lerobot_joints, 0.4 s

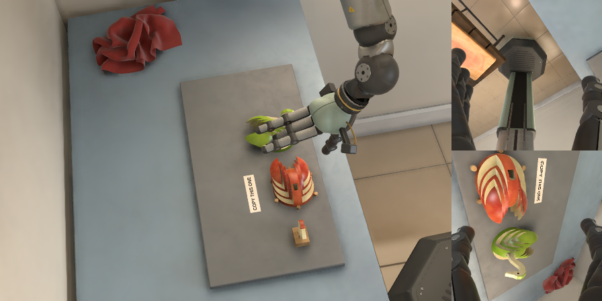R joints 21 104 -104 142 35 -58 98, 230 -493 124, 39 -41 -82, 65 -51 56, 125, tips 0 -72 145, 23 102 129, 0 71 147, -23 100 131. L joints 126 7 -107 95 -74 35 -93, 485 -19 403, 0 0 -100, 0 -100 0, 126, tips 0 76 145, 23 -74 147, 0 -74 147, -23 -74 147. Torso joints 852. Base. Camera 883 -119 1270, -41 -36 -84, -57 82 -8
{"right_j1.pos": 21.3, "right_j2.pos": 104.3, "right_j3.pos": -104.2, "right_j4.pos": 141.9, "right_j5.pos": 34.9, "right_j6.pos": -57.7, "right_j7.pos": 97.8, "right_grip.pos": 99, "right_thumb_x.pos": 0.0, "right_thumb_y.pos": -72.3, "right_thumb_z.pos": 145.1, "right_index_x.pos": 23.0, "right_index_y.pos": 102.2, "right_index_z.pos": 129.4, "right_middle_x.pos": 0.0, "right_middle_y.pos": 70.6, "right_middle_z.pos": 146.8, "right_ring_x.pos": -23.0, "right_ring_y.pos": 100.4, "right_ring_z.pos": 131.2, "left_j1.pos": 126.1, "left_j2.pos": 7.0, "left_j3.pos": -107.2, "left_j4.pos": 95.0, "left_j5.pos": -74.4, "left_j6.pos": 34.6, "left_j7.pos": -92.6, "left_grip.pos": 100, "left_thumb_x.pos": 0.0, "left_thumb_y.pos": 75.7, "left_thumb_z.pos": 144.9, "left_index_x.pos": 23.0, "left_index_y.pos": -74.1, "left_index_z.pos": 146.5, "left_middle_x.pos": 0.0, "left_middle_y.pos": -74.1, "left_middle_z.pos": 146.5, "left_ring_x.pos": -23.0, "left_ring_y.pos": -74.1, "left_ring_z.pos": 146.5, "t1.pos": 852.4, "forward.pos": 0.0, "left.pos": 0.0, "turn_left.pos": 0.0}

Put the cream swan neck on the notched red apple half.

{"right_j1.pos": 21.0, "right_j2.pos": 111.4, "right_j3.pos": -96.9, "right_j4.pos": 140.4, "right_j5.pos": 15.7, "right_j6.pos": -43.5, "right_j7.pos": 99.9, "right_grip.pos": 76, "right_thumb_x.pos": 0.0, "right_thumb_y.pos": -58.8, "right_thumb_z.pos": 145.4, "right_index_x.pos": 23.0, "right_index_y.pos": 102.2, "right_index_z.pos": 129.3, "right_middle_x.pos": 0.0, "right_middle_y.pos": 52.8, "right_middle_z.pos": 147.0, "right_ring_x.pos": -23.0, "right_ring_y.pos": 103.0, "right_ring_z.pos": 128.7, "left_j1.pos": 126.1, "left_j2.pos": 6.9, "left_j3.pos": -107.2, "left_j4.pos": 94.9, "left_j5.pos": -74.4, "left_j6.pos": 34.6, "left_j7.pos": -92.7, "left_grip.pos": 100, "left_thumb_x.pos": 0.0, "left_thumb_y.pos": 75.8, "left_thumb_z.pos": 144.9, "left_index_x.pos": 23.0, "left_index_y.pos": -74.1, "left_index_z.pos": 146.5, "left_middle_x.pos": 0.0, "left_middle_y.pos": -74.1, "left_middle_z.pos": 146.5, "left_ring_x.pos": -23.0, "left_ring_y.pos": -74.1, "left_ring_z.pos": 146.5, "t1.pos": 852.4, "forward.pos": 0.1, "left.pos": 0.1, "turn_left.pos": 0.0}
